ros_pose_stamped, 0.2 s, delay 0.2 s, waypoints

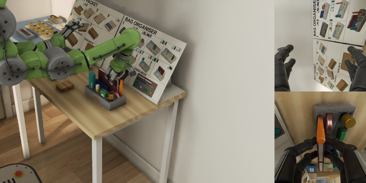R 562 -126 96, -6 35 -93, -99 -16 0, 9, tips 18 -11 146, 18 14 146, -18 13 146, -18 -11 146. L 510 110 215, 99 13 -1, -1 -1 -100, 122, tips 18 69 146, 18 -69 147, -18 -69 146, -18 69 147. Base. Camera -134 -1261 878, 50 69 -53, 83 -56 6
right_pose: {position: {x: 0.5622, y: -0.1264, z: 0.0959}, orientation: {x: -0.749, y: 0.638, z: 0.138, w: 0.117}}
right_gripper: {position: 0.0087}
right_thumb: {thumb_x: 0.0185, thumb_y: -0.0110, thumb_z: 0.1464}
right_index: {index_x: 0.0184, index_y: 0.0137, index_z: 0.1461}
right_middle: {middle_x: -0.0184, middle_y: 0.0133, middle_z: 0.1461}
right_ring: {ring_x: -0.0184, ring_y: -0.0115, ring_z: 0.1461}
left_pose: {position: {x: 0.5098, y: 0.1104, z: 0.2146}, orientation: {x: -0.534, y: 0.467, z: -0.466, w: 0.528}}
left_gripper: {position: 0.1219}
left_thumb: {thumb_x: 0.0184, thumb_y: 0.0692, thumb_z: 0.1463}
left_index: {index_x: 0.0184, index_y: -0.0686, index_z: 0.1467}
left_middle: {middle_x: -0.0184, middle_y: -0.0687, middle_z: 0.1464}
left_ring: {ring_x: -0.0184, ring_y: 0.0691, ring_z: 0.1467}
base: {forward: 0.0000, left: 0.0000, turn_left: 0.000}

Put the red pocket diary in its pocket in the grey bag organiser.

right_pose: {position: {x: 0.5623, y: -0.1270, z: 0.0912}, orientation: {x: -0.748, y: 0.640, z: 0.135, w: 0.114}}
right_gripper: {position: 0.0000}
right_thumb: {thumb_x: 0.0185, thumb_y: -0.0120, thumb_z: 0.1464}
right_index: {index_x: 0.0184, index_y: 0.0147, index_z: 0.1461}
right_middle: {middle_x: -0.0184, middle_y: 0.0143, middle_z: 0.1461}
right_ring: {ring_x: -0.0184, ring_y: -0.0125, ring_z: 0.1461}
left_pose: {position: {x: 0.5098, y: 0.1103, z: 0.2145}, orientation: {x: -0.533, y: 0.465, z: -0.467, w: 0.531}}
left_gripper: {position: 0.1223}
left_thumb: {thumb_x: 0.0184, thumb_y: 0.0691, thumb_z: 0.1463}
left_index: {index_x: 0.0184, index_y: -0.0687, index_z: 0.1466}
left_middle: {middle_x: -0.0184, middle_y: -0.0683, middle_z: 0.1463}
left_ring: {ring_x: -0.0184, ring_y: 0.0690, ring_z: 0.1468}
base: {forward: 0.0002, left: -0.0002, turn_left: 0.000}
